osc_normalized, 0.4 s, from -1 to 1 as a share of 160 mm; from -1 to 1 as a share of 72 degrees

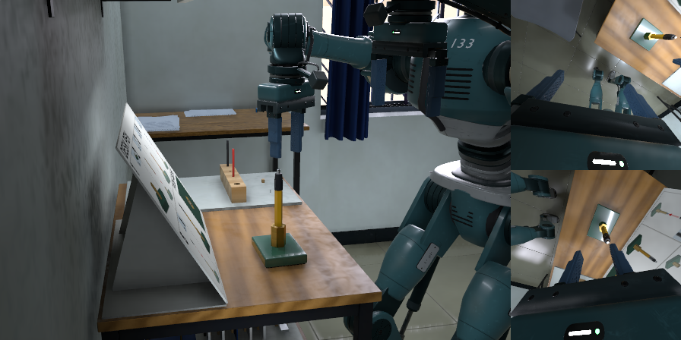R 513 24 204, 1 0 -100, 94 35 0, 50. L 424 228 308, 0 0 -100, 0 -100 0, 110. Base. Camera 1021 863 439, -45 -85 -27, -88 47 -1

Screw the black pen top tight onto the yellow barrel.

[-0.388, -0.216, 0.122, 0.000, 0.000, 0.000, 0.10, 0.000, 0.000, 0.000, 0.000, 0.000, 0.000, -1.00, 0.000, 0.000, 0.000]
